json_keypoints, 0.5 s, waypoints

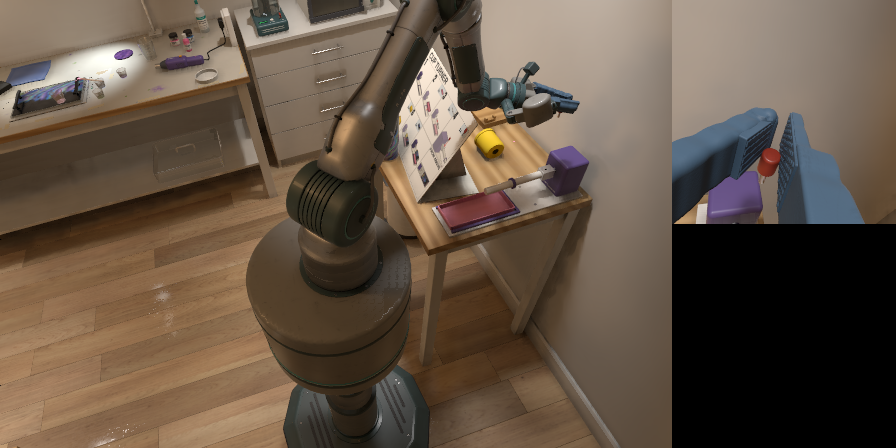R 708 172 1157, 90 -38 -23, -39 -92 0, 8. Base. Camera -95 -529 1843, 16 64 -75, 93 -34 -10
{"arm": {"points": [600.2, 217.6, 1185.6, 713.1, 185.2, 1157.4, 702.4, 159.8, 1157.5]}, "base": [0.0, 0.0, 0.000]}

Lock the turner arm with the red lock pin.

{"arm": {"points": [587.5, 182.3, 1172.3, 704.4, 182.6, 1143.4, 702.8, 162.7, 1143.4]}}
